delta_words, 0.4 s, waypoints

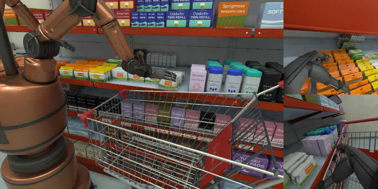R 109 262 878, 29 50 81, 94 -1 -33, 81, tips 13 -31 89, 17 110 90, 3 111 91, -11 111 88. L -528 184 1306, 77 57 -30, -24 -17 -95, 81, tips 13 10 103, 18 -89 104, 3 -89 105, -11 -90 102. Camera 1243, 0 39 92, 100 0 0

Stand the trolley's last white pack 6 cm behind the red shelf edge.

done
